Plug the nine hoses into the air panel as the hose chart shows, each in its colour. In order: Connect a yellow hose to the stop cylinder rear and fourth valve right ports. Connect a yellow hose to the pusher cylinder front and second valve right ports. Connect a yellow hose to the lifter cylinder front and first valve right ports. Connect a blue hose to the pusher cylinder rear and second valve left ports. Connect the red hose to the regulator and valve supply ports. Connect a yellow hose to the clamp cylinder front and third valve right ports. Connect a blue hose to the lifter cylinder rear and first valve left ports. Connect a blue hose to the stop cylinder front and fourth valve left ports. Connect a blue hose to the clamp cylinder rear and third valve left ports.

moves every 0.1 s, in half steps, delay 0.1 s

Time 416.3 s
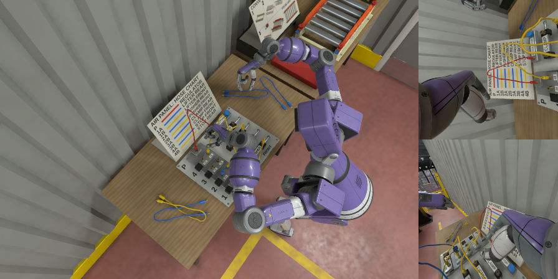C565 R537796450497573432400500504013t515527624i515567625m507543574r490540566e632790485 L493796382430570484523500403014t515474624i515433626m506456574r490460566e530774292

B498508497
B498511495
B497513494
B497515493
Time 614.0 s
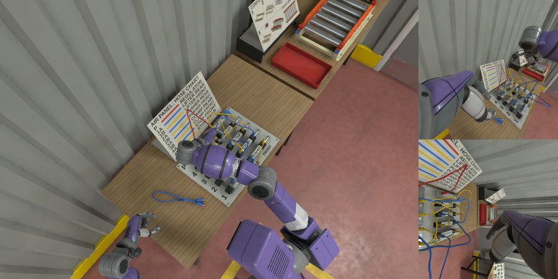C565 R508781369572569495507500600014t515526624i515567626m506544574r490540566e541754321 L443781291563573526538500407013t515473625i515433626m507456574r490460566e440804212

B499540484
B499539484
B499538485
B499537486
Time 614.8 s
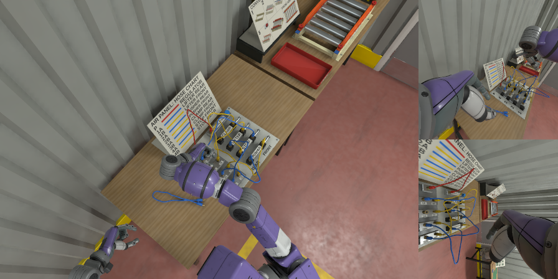C565 R496781352571569488516500599014t515526624i515567626m506544574r490540566e525754301 L425781281565573520530500404013t515473625i515433626m507456574r490460566e415804202

B500533487
B499532487
B499531488
B499529488
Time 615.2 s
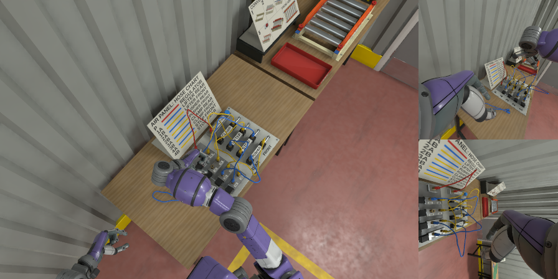C565 R491781346570569485520500598014t515526624i515567626m506544574r490540566e518754293 L417781277566573518526500403013t515473625i515433626m507456574r490460566e404804198

B499528489
B499527489
B500526490
B500525491
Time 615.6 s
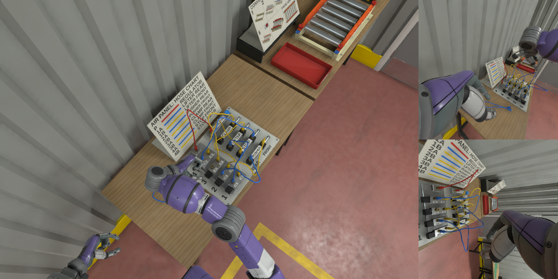C565 R486781340570570483523500597014t515526624i515567626m506544574r490540566e511754286 L410781273566573516523500403013t515473625i515433626m507456574r490460566e394804195

B499523491
B499521491
B499520492
B500519493
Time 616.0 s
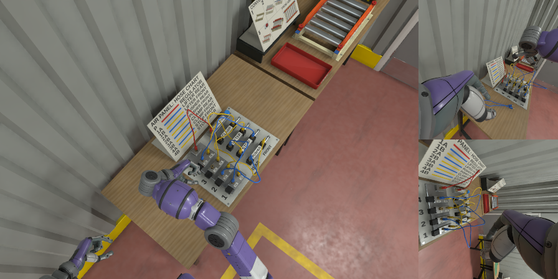C565 R482781335569570481526500597014t515526624i515567626m506544574r490540566e505754281 L404781270567573514520500402013t515473625i515433626m507456574r490460566e385804193

B500517493
B500516493
B499515494
B499513495
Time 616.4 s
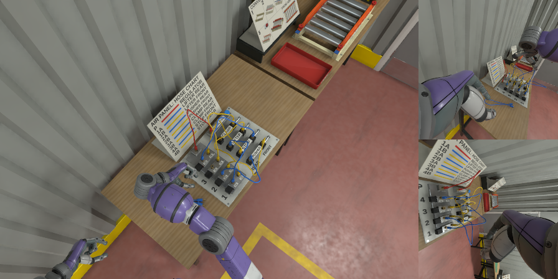C565 R478781332569569480528500596014t515526624i515567626m506544574r490540566e501754277 L399781269567573512518500402013t515473625i515433626m507456574r490460566e379804191

B500511496
B500510496
B500509497
B500507497
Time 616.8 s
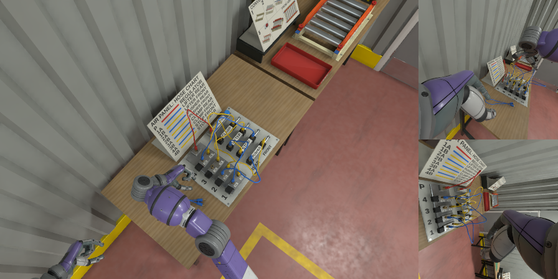C565 R476781330569570479529500596014t515526624i515567626m506544574r490540566e498754274 L396781268567573512517500401013t515473625i515433626m507456574r490460566e375804190

B500505498
B500503499
hold
hold
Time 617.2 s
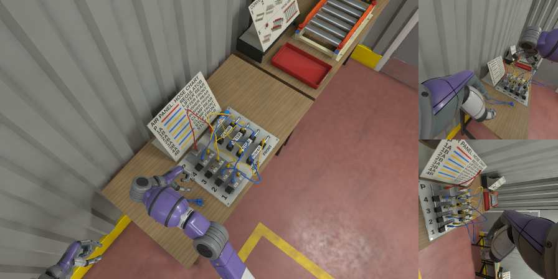C565 R475781329569569479529500596014t515526624i515567626m506544574r490540566e496754273 L395781267567573511517500401013t515473625i515433626m507456574r490460566e373804190

hold
R502514501 L500502500
R501530503 L500506500
R502556505e519514525 L500512500
R502578505500502500500e521524535 L499514502
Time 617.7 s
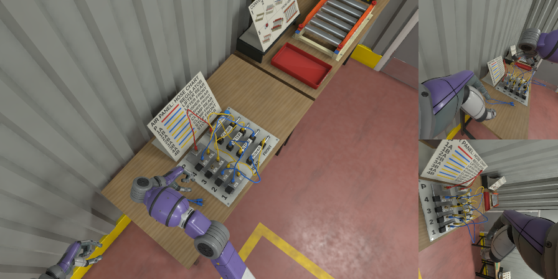C565 R476784329569569479529500596014t515526624i515567626m506544574r490540566e497754274 L395782267567573511517500401013t515473625i515433626m507456574r490460566e373804190

R504594506e522534542 L499518502
R504604506 L499520502
R504608506 L500522500
R503606508500502500500 L500520500
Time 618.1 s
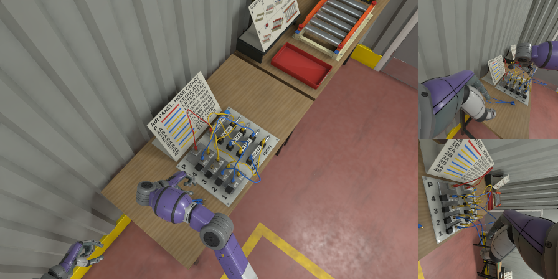C565 R476803330569569478530500595014t515526624i515567626m506544574r490540566e501760282 L395785267567573511517500401013t515473625i515433626m507456574r490460566e373806188

R503608508 L499520502
R505604509 L499520502
R505604507 L500522500
R504604506499502502500 L498520499500498500500
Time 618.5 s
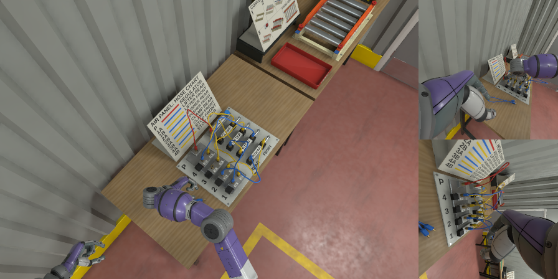C565 R477825332569569478531500595014t515526624i515567626m506544574r490540566e501771288 L395790268567573511517500401013t515473625i515433626m507456574r490460566e373809186

R504608506 L497520501
R503608508e496576522 L499518502
R502606505502500501500e496580518 L500516500
R503604504e491572509 L500510500
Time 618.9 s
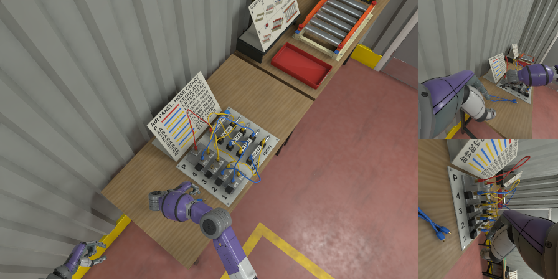C565 R478848333568569477532501595014t515526624i515567626m506544574r490540566e500785292 L395794268567573512517500402013t515473625i515433626m507456574r490460566e373811184

R501596503e489570504 L500506500
R500588500e493570501
R500568500500500500500e490556497
R500544500
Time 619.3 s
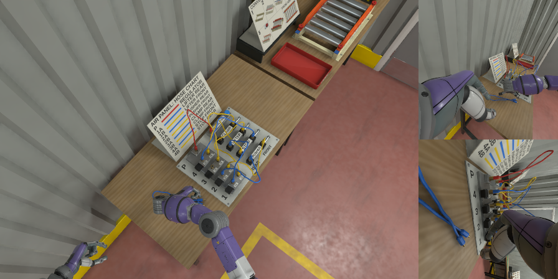C565 R478868334568569477532500595014t515526624i515567626m506544574r490540566e498800293 L395796268567573512517500402013t515473625i515433626m507456574r490460566e373812183

R500520500
hold
hold
hold
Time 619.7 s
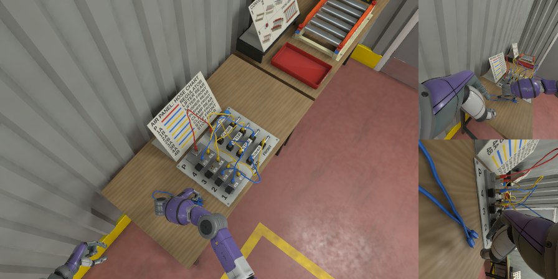C565 R478874334568569477532500595014t515526624i515567626m506544574r490540566e497805293 L395796268567573512517500402013t515473625i515433626m507456574r490460566e373812183

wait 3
R505506498t500504500i500494500
R513514495500498500500
R522524491500496500500t500504500e529512514
R525530490500496500500t500501500i500497499e531516513
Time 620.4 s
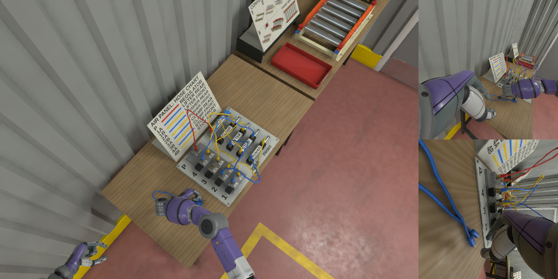C565 R479875334568569477532500595009t515529624i515563626m506544575r490540566e498805293 L395796268567573512517500402013t515473625i515433626m507456574r490460566e373812183

R522532491t500506499i501493498m500500499r500500499
R513528495500498500500t500501500i500500499m500499500r501500500
R506526496t500502499i500498499r500500499
R503522499t500499501i499504501r500500501
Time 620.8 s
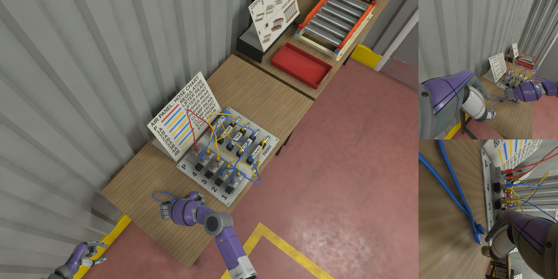C565 R484882332569569479530500595002t515533624i516558624m506544574r490540566e503808295 L395795268567573512517500402013t515473625i515433626m507456574r490460566e373812183

R500516500
R500510500
hold
R500504500
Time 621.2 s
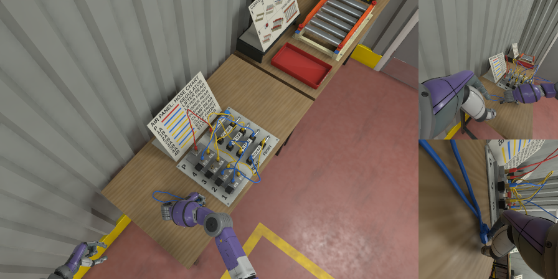C565 R484885332569569479530500595005t515532625i516561625m506543575r490540566e503810295 L395795268567573512517500402013t515473625i515433626m507456574r490460566e373812183

Ri500502501
hold
hold
hold
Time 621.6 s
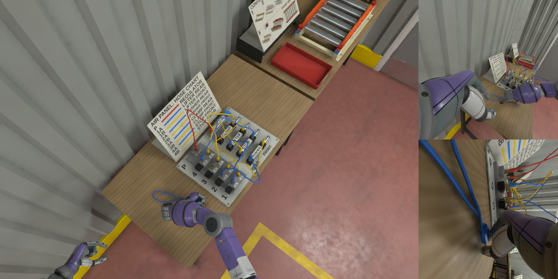C565 R484885332569569479530499595005t515532625i515562626m506543575r490540566e503810295 L395795268567573512517500402013t515473625i515433626m507456574r490460566e373812183

R499504502
hold
Ri500501500
hold
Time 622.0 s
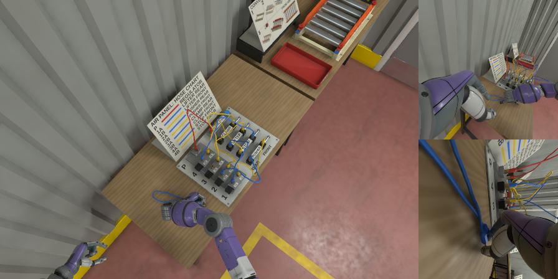C565 R484885332569570479530499595005t515532625i515562626m506543575r490540566e502810295 L395795268567573512517500402013t515473625i515433626m507456574r490460566e373812183

Rt500504500i500496500
R500506500497498501500t500507500i501494500
R498508499i501494500m500501500
Rt500506500i501493500
Ri500497500
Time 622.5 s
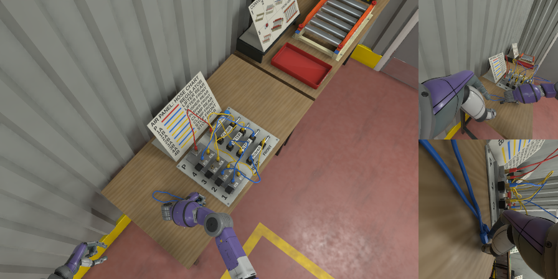C565 R484885332569570479529500596000t515537625i516557626m506543575r490540566e503810295 L395795267567573512517500402013t515473625i515433626m507456574r490460566e373812183

Rt501507497i501493497m500500499r500500499
Rt502513495i502487494m500500497r500500497
R504504497t503516494i503484493
R509502495t503513495m500500497r500500497
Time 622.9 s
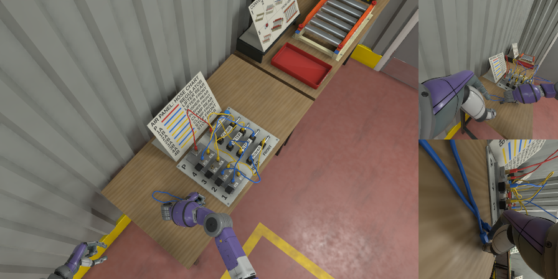C565 R484885332569569479529500596000t514539624i516557626m506544574r490540565e502811295 L395795268567573512517500402013t515473625i515433626m507456574r490460566e373812183

R517502493t502513495m500500497r500500497
R525502490m500500497r500500497
R529502490m500500497r500500497
R529502490
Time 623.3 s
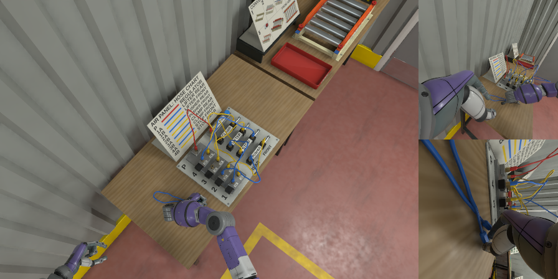C565 R487885331569570479529500596000t515540624i516556626m506544570r490540561e506809296 L395796268567573512517500402013t515473625i515433626m507456574r490460566e373812183

R528502489m500500497r500501497
R525502490
R516502495
Rt503514495m500500497r500501498
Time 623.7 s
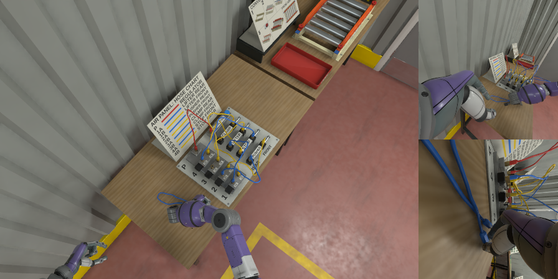C565 R492885329569570479529500596000t514539624i516556626m507544567r490541558e511808298 L395795268567573512517500402013t515473625i515433626m507456574r490460566e373812183

hold
hold
Rm500501498r500501499
Rt501507498i501492498m500500499
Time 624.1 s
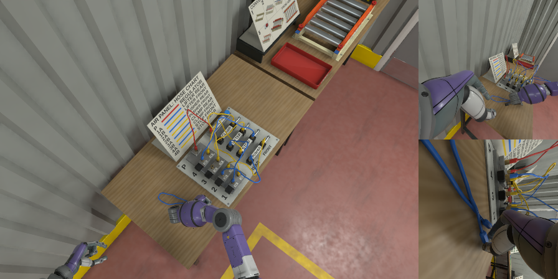C565 R493885329569570479529500596000t515539624i516555626m507544564r490542556e512807298 L395796268567573512517500402013t515473625i515433626m507456574r490460566e373812183

Rt499500500i500501500m500500501r500500501
R501500498t500499500r500499501
R502498501t500499500i500502500
R499492502t501498500i500502500
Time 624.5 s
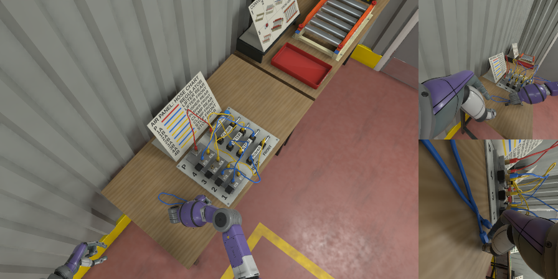C565 R493885328569570479529500596000t514538625i516557626m507544564r490542557e512807298 L395795268567573512517500402013t515473625i515433626m507456574r490460566e373812183

R492482503t500497500i499503500
R485472504500502500500t500491499i499508499m500500502r500499503
R479460507500504500500t500491500i499509500m500501504r500499505e484478497
R476458508500504500500m500499506r500498506e480476495
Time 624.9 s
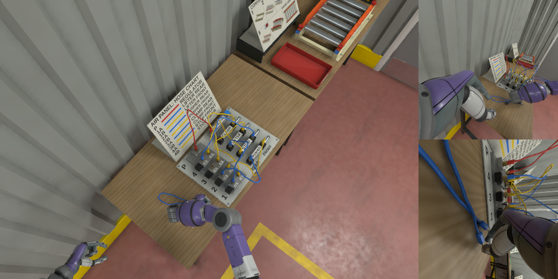C565 R491882329569570479529501596003t515534624i515560626m507545565r490542557e511806298 L395795268567573512517500402013t515473625i515433626m507456574r490460566e373812183

R480466508i500503500m500500504r500499506
R487478505
Rm500500502
Rr500500501
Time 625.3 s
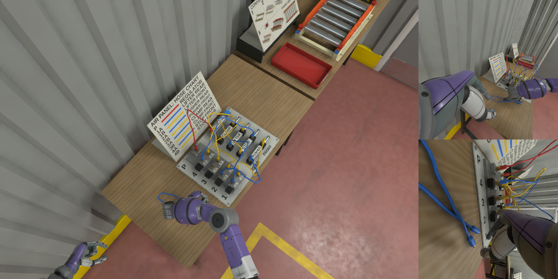C565 R487875330568570477531501595013t515527624i515567625m507544570r490540565e508802298 L395795268567573512517500402013t515473625i515433626m507456574r490460566e373812183

Rm499500502
Rm499500502
hold
Rm500500502
hold
Rm500500501
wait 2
R500508500
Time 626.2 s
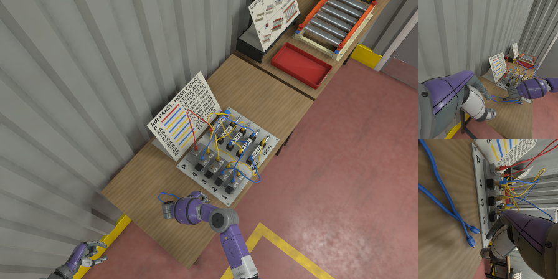C565 R487875330568570477531501595013t515527624i515567625m506544574r490540566e508802298 L395796268567573512517500402013t515473625i515433626m507456574r490460566e373812183

R498516499498496499500
R496528498498492499500
R496534500500490500500
R496532498
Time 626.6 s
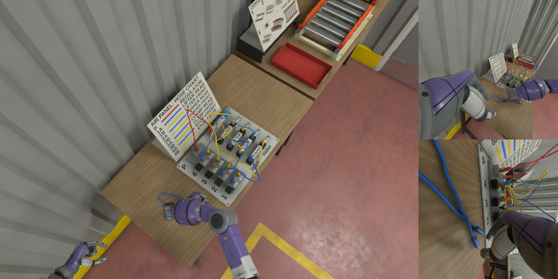C565 R487879330569569479528501596013t515527624i515567625m506544574r490540566e507804297 L395796268567573512517500402013t515473625i515433626m507456574r490460566e373812183

R498528499499496502500
R500524500
R500520500
R500516500
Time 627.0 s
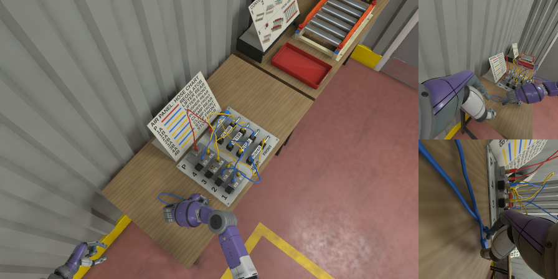C565 R486884330569569481525502597013t515527624i515567625m506544574r490540566e507808297 L395795268567573512517500402013t515473625i515433626m507456574r490460566e373812183

R500514500
hold
hold
hold
hold
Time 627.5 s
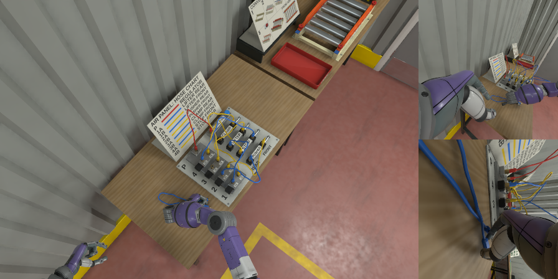C565 R486885330569570482525500597013t515527624i515566625m506544574r490540566e506809296 L395795267567573512517500402013t515473625i515433626m507456574r490460566e373812183

Ri500501501
hold
Ri500502501
hold
Ri500502500
hold
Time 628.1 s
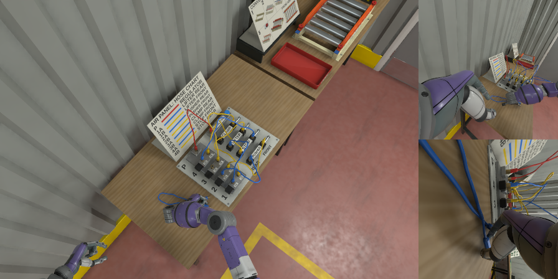C565 R486886330569570481525501597012t514527624i515565626m506544574r490540566e506809296 L395796268567573512517500402013t515473625i515433626m507456574r490460566e373812183

hold
hold
Rt501500500i501503500
Rt501502500i501499500
